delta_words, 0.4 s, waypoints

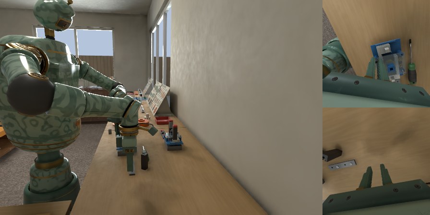R -109 344 648, 0 100 0, 16 0 -99, 24. L -225 353 1005, 0 100 -1, 95 0 -32, 8. Base. Camera 1216, 0 20 98, 100 -1 0

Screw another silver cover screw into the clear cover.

R right 0 L down 1 open 15 B500500500
